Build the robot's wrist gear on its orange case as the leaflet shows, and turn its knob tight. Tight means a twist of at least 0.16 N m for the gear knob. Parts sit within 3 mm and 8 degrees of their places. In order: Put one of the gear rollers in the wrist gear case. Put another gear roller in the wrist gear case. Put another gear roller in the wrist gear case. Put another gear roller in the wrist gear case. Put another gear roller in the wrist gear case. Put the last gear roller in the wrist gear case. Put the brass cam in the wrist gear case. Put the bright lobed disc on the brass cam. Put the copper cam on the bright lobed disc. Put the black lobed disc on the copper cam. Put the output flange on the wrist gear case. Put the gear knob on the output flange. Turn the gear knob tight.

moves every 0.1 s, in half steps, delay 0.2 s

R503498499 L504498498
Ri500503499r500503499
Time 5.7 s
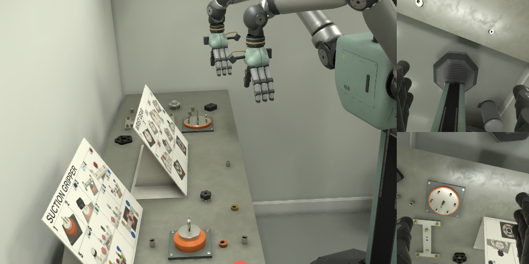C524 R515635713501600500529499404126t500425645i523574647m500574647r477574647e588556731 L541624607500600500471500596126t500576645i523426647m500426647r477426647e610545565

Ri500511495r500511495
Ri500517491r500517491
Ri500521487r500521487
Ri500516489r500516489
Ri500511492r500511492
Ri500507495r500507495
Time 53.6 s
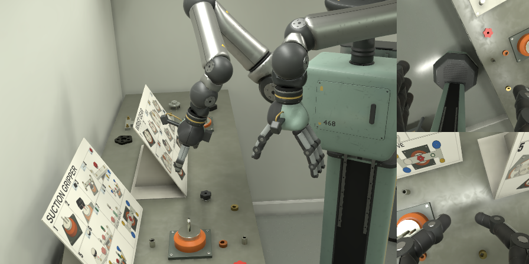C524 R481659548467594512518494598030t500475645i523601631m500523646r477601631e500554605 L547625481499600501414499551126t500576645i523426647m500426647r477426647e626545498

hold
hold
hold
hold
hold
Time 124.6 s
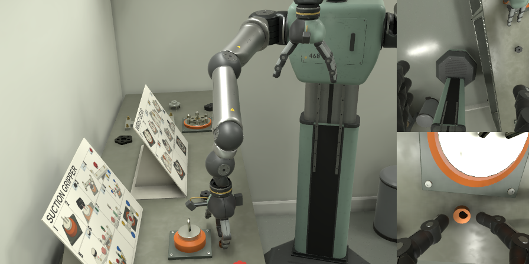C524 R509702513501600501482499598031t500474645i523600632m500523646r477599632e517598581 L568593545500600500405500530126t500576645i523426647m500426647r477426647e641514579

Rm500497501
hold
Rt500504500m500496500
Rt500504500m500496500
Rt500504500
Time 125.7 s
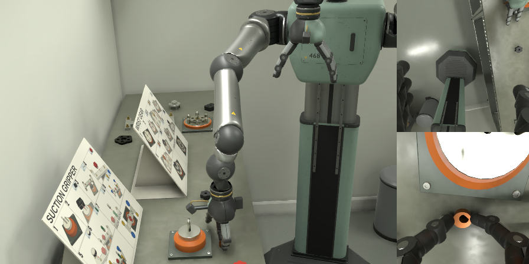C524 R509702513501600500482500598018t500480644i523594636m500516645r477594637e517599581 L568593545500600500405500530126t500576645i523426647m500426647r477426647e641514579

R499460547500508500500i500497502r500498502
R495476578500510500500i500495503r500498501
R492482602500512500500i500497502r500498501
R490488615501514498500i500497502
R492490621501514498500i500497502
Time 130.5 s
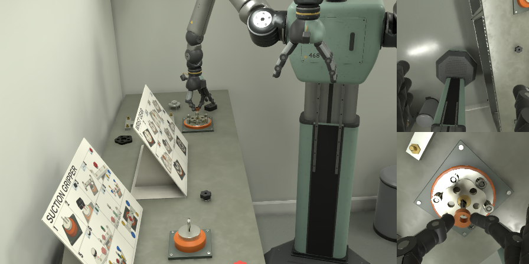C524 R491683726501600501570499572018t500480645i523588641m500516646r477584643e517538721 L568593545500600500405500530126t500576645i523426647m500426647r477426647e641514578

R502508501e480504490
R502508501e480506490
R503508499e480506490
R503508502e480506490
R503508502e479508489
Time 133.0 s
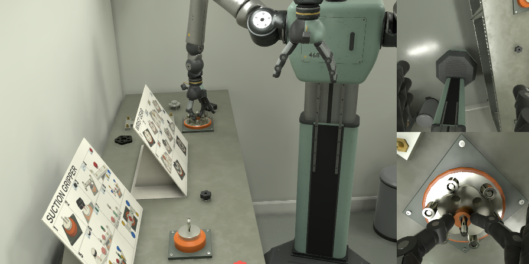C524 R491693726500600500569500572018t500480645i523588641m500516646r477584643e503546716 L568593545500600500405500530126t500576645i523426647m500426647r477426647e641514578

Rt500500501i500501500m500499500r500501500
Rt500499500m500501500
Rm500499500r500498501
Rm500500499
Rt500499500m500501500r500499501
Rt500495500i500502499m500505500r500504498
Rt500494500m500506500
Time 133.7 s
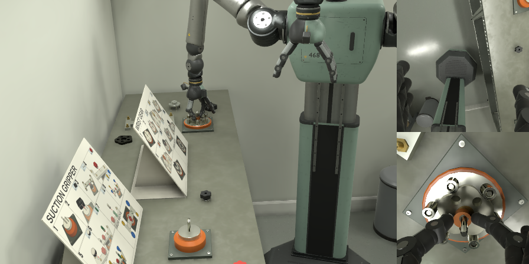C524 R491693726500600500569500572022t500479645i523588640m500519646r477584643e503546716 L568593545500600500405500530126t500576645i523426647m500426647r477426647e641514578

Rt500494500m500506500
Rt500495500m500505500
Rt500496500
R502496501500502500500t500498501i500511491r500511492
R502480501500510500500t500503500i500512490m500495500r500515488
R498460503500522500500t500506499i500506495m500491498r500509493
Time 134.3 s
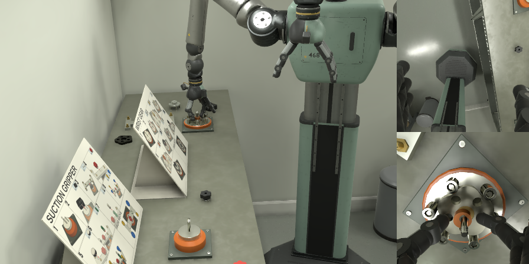C524 R490693726500600500569500572035t500472645i523591638m500525646r477589640e503546716 L568593545500600500405500530126t500576645i523426647m500426647r477426647e641514578

R484454511500542500500t500498500m500501500r500504497
R468460517500560500500t500483501i500503498m500519502r500504497e513478494
R454476523498566499500t500472501m500531502e495496492
R443492525498568499500t500475500i500506495m500526500r500504496
R438500527500568500500i500504497r500504496
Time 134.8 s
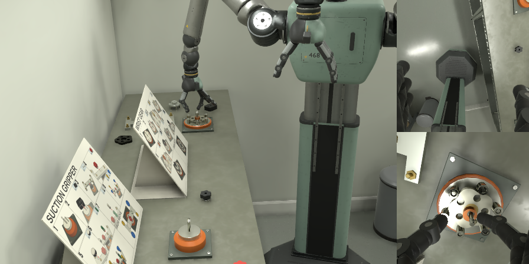C524 R484684729501600500593499536056t500463646i523596635m500537648r477598633e506540714 L568593545499600500405499530126t500576645i523426647m500426647r477426647e641514578

R437500528499568502500i500504497
R437498528499568502500i500504496r500502498
R434498529500568500500i500504497
R428500530500568500500i500504496r500505496
R423500527500568500500
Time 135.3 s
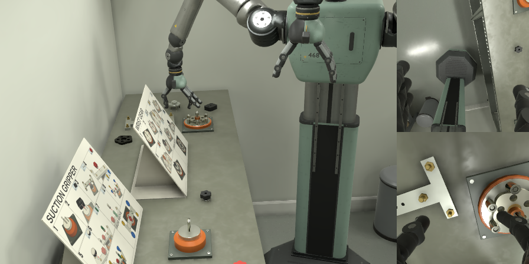C524 R465684737501600499596499471086t500447645i523599632m500551646r477597634e505547718 L568593545499600500405500530126t500576645i523426647m500426647r477426647e641514578

R414500519500568500500i500502498
R408498510500568500500
R402498489500568500500r500502498
R406498466503566499500
R414498438503562499500
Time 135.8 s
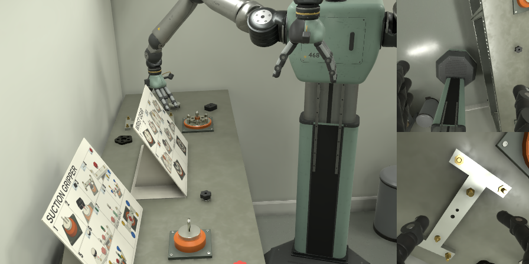C524 R440684740501600498558498419087t500447645i523603629m500552646r477601630e497561718 L568593545500600500405500530126t500576645i523426647m500426647r477426647e641514578

R425498416500558500500r500503498
R439498402500550500500
R453498396500542500500r500502498
R458498392500534500500
R461500394500528500500
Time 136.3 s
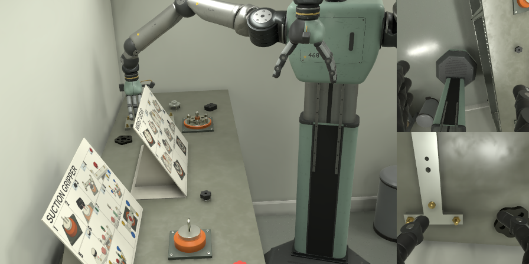C524 R420684717501600499510499401087t500447645i523603629m500552646r477603629e486570708 L568593545500600500405500530126t500576645i523426647m500426647r477426647e641514578

R464516404500520500500
R473532421500512500500
R484542451
R494540480499502502500
R500524496
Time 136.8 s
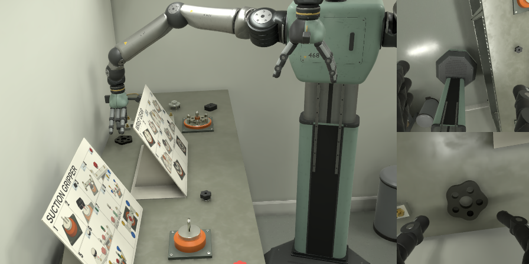C524 R411691694502600499494499400087t500447645i523603629m500552646r477603629e477579696 L568593545500600500405500530126t500576645i523426647m500426647r477426647e641514578

hold
hold
hold
hold
hold
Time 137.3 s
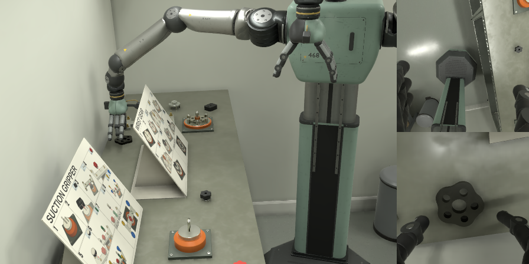C524 R411694693501600498493499400087t500447645i523603629m500552646r477603629e477580694 L568593545499600500405500530126t500576645i523426647m500426647r477426647e641514578

R506516502
R509532504t500502500m500498500
R506536502m500497500r500499501
R504530500t500508500i500496503m500488500r500496503
R503518499t500502500i500500501m500497500r500499500
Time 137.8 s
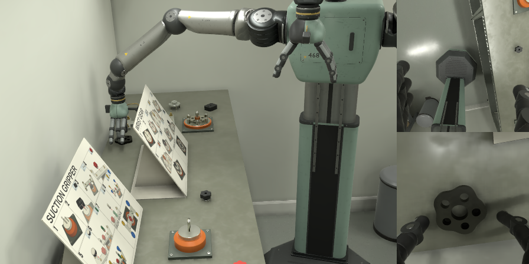C524 R411700694501600498493499400085t500447645i523603629m500550646r477603629e476583693 L568593545500600500405500530126t500576645i523426647m500426647r477426647e641514578

R502506501t500504500m500496500r500501499
Rt500507500m500496500
Rt500509500m500495500
Rt500501500m500497500
R503504499t500509500i500497503m500484499r500496503
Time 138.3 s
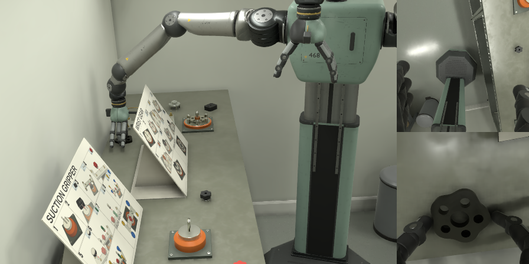C524 R411702694501600499493499400074t500452645i523602629m500544646r477603629e475584691 L568593545499600500405499530126t500576645i523426647m500426647r477426647e641514578

Rt500516499i500494505m500473496r500494505
Rt500521498m500468493r500494505
Ri500494505m500472494r500494505
R503504499500500500500t500524497i500494505m500470493r500494505
Rt500522498i500493505m500471494r500493505
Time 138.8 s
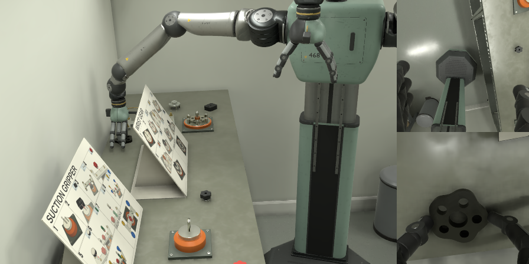C524 R411702694501600499493499400067t500453645i523596634m500538646r477597634e475584691 L568593545500600500405500530126t500576645i523426647m500426647r477426647e641514578

Rt500521498i500493505m500472494r500493504
R504500500t500520498i500495504m500473495r500493504
R504478500500502500500i500495503m500474495r500493504
R508452503500504500500i500498501r500493504
R513426513499508502500i500501499m500473494r500493504e521468542
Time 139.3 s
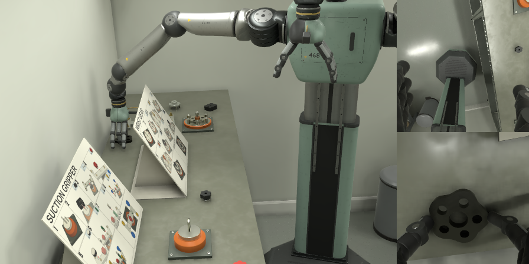C524 R411701693501600499492499400067t500454645i523588641m500539646r477586641e476583692 L567593545500600500405500530126t500576645i523426647m500426647r477426647e641514578

R524412522500510500500r500493503e527464551
R543418544500514500500e538458560
R560432565498516499500e549450567
R574458581498516499500
R584480587500516500500
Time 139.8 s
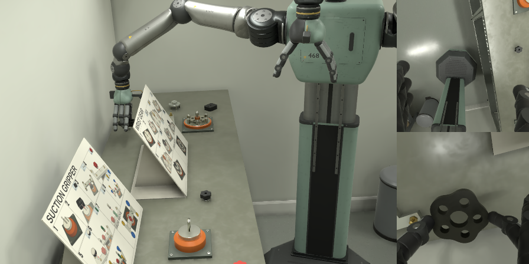C524 R420682702500600499482499402067t500454645i523584643m500539646r477577645e486571709 L568593545500600500405500530126t500576645i523426647m500426647r477426647e641514578

R592494583500516500500
R599496575498518499500
R607496559498518499500
R615496543501516498500
R619498526501516498500
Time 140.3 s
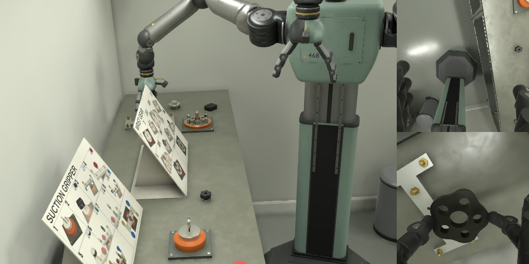C524 R445679723500600499466499406067t500454645i523584643m500539646r477577645e508563727 L568593545500600500405500530126t500576645i523426647m500426647r477426647e641514578

R620498513500516500500e570454521
R619498503500516500500e541420488
R618498497500516500500e508402458
R606510494498514499500e493432460
R589526495498512499500e484470473
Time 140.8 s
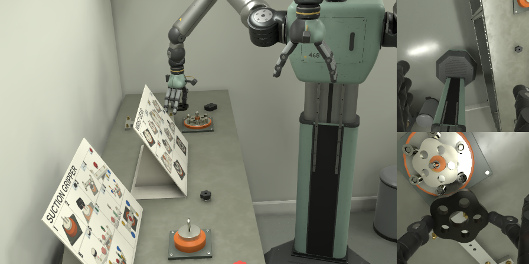C524 R478680726499600500452499412067t500454645i523584643m500539646r477577645e523546729 L568593545500600500405500530126t500576645i523426647m500426647r477426647e641514578

R553540499498508499500e466502483
R519544503e454522487
R502528504e467522493
R502508501e488508497
hold
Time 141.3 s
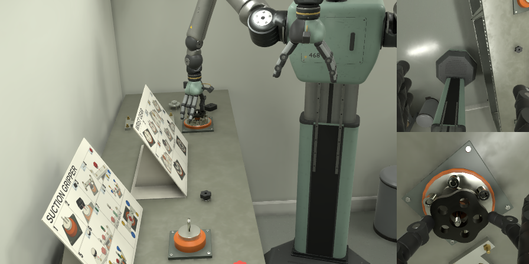C524 R489689725500600499447499415067t500454645i523584643m500539646r477577645e515545724 L567593545500600500405500530126t500576645i523426647m500426647r477426647e641514578

hold
hold
hold
R499500502504500498500e481502488
R497502498510500488500e447502464
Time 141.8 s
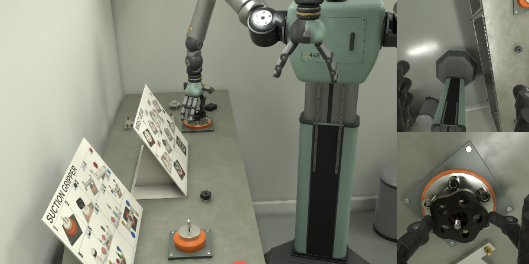C524 R490689725500600499447499415067t500454645i523584643m500539646r477577645e515545724 L568593545499600500405499530126t500576645i523426647m500426647r477426647e641514578

R498504496511500486500e438504456
R499506497505500492500
R502504501
R504500505
R506500506496500502500
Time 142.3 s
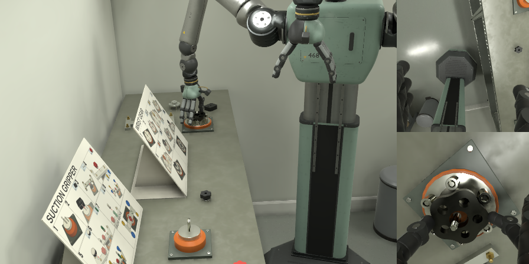C524 R489691725509600505447509416067t500454645i523584643m500539646r477577645e506546718 L567593545500600500405500530126t500576645i523426647m500426647r477426647e641514578

R506500506487500509500
R504502505485500509500
R503506502491500506500
R502510501
R502496501500500500500
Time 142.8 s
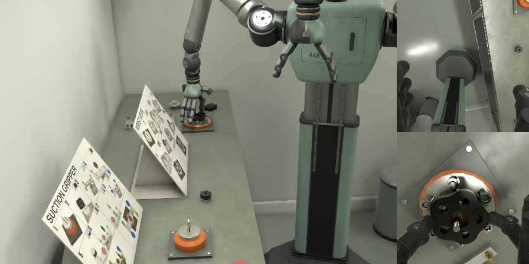C524 R490691725503600497447499415067t500455645i523584643m500539646r477577645e510546721 L568593545500600500405500530126t500576645i523426647m500426647r477426647e641514578

hold
R502500501
hold
R503498499500500500500
hold
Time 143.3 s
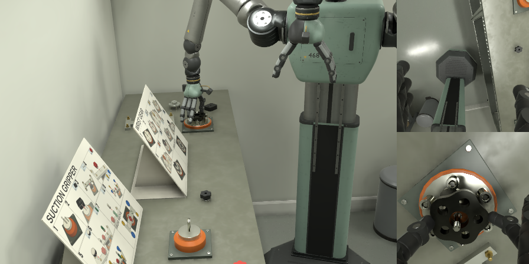C524 R489691725503600497447499415067t500455645i523584643m500539646r477577645e510546721 L568593545500600500405500530126t500576645i523426647m500426647r477426647e641514578

R504498500493500503500e504502505
R506496502481502507500e512502510
R507496504480502509500e512504510
R505500503488500504500t500518498m500473494
R503502499
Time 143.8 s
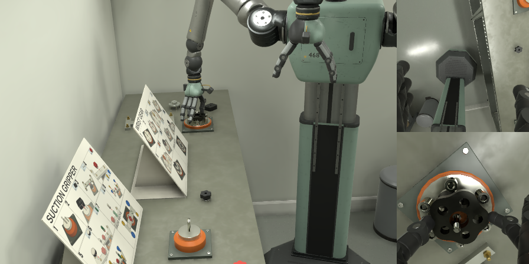C524 R490691725499599487446489416067t500455645i523584643m500539646r477577645e512546723 L568593545500600500405500530126t500576645i523426647m500426647r477426647e641514578

R499502497
R499500497506500499500
R500500496514500493500
R500500496515500491500
R501502498
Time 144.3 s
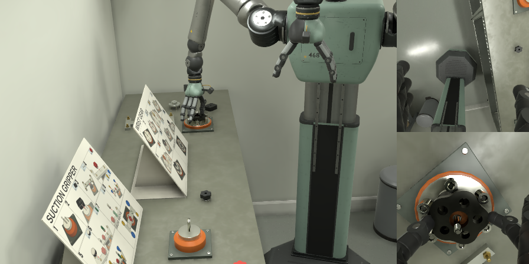C524 R490692725502600491446493416067t500455645i523584643m500539646r477577645e509546721 L568593545500600500405500530126t500576645i523426647m500426647r477426647e641514578

R502506501
R503508502500500500500
R504506500
hold
hold
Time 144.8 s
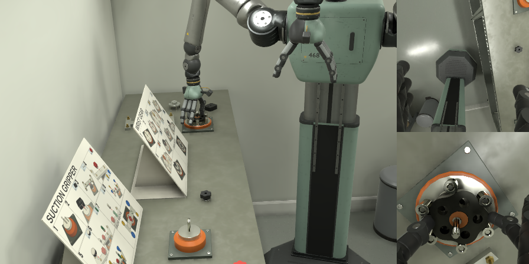C524 R490694725504600494446497416067t500455645i523584643m500539646r477577645e506547719 L568593545500600500405500530126t500576645i523426647m500426647r477426647e641514578

R502498501
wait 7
Rt500513499i500503498m500481497
R503500499t500504500i500501499m500494500
Rt500499500i500501500m500501500
hold
Ri500502499
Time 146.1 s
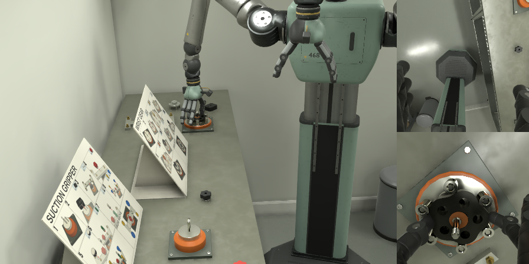C524 R490694725504600495446498416069t500453645i523582644m500540647r477577645e506547719 L568593545500600500405500530126t500576645i523426647m500426647r477426647e641514578

Rt500499500m500500499
Rt500497500i500504498m500504500r500505498
R502500501t500494500i500508495m500509500r500511495
Rt500494500i500506496m500508500r500517491
R502496504t500494500i500511492m500504500r500516490
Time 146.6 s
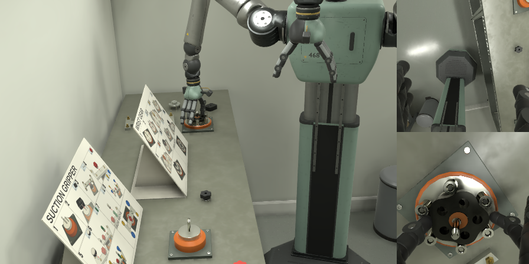C524 R490694724504600494446498416074t500451645i523586642m500543646r477580644e506547719 L568593545500600500405500530126t500576645i523426647m500426647r477426647e641514578

R503480507500502500500i500507494r500512491
R499464513500506500500t500502500i500512490m500497500r500510492
R485468538502512501500t500508500m500494500
R470482566502518501500t500512500m500491500
R460494588502522501500t500512500m500489500
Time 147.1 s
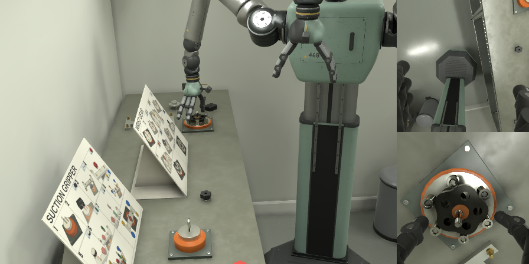C524 R488688728504600495442498418080t500448645i523597634m500546646r477602630e509544719 L568593545500600500405500530126t500576645i523426647m500426647r477426647e641514578

R453500598503524499500m500488500
R451500606504526500500t500506500m500488500
R450498608503528502500t500506500m500495500
R451498606503528502500t500508500m500495500
R452498605505526503500t500510500
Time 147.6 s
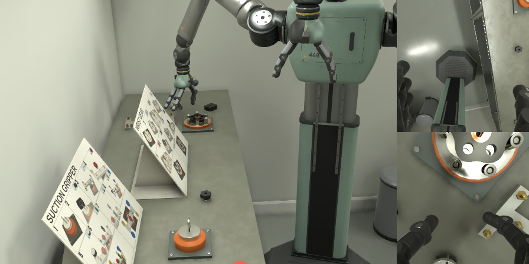C524 R475688755503600497424500434053t500460645i523599632m500531646r477603629e509553725 L568593545500600500405500530126t500576645i523426647m500426647r477426647e641514578

R451498602505526503500t500505499i500503498m500490498r500499501
R459498590504522500500t500501500i500504497m500499500r500499500
R468498572503518502500t500502500
R478498550503514502500t500504500m500496500
R490498527t500512498i500498502m500483496r500499500
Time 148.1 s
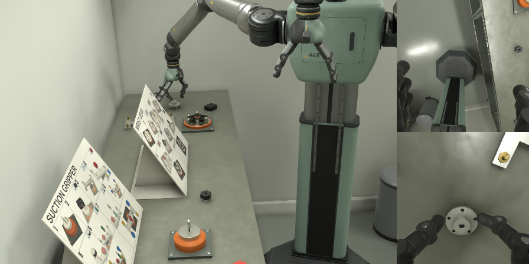C524 R463688781501600499412500453042t500467645i523602630m500527646r477600631e510573731 L568593545500600500405500530126t500576645i523426647m500426647r477426647e641514578

Rt500501500i500501499m500501500r500504496
Rt500499500i500502498r500502498
Rt500497501m500510502
Rt500498501m500505501
Ri500503497
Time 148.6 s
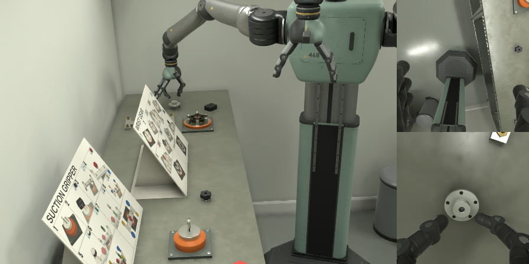C524 R461688784500600500411500455037t500471644i523601631m500526646r477596635e510577732 L568593545500600500405500530126t500576645i523426647m500426647r477426647e641514578

R502506501
R502522501500502500500
R502534501t500501500i500502498m500499500r500507494
R502534501t500505499i500501499m500493499r500506495
R503526499t500502500i500502498m500499500r500506494
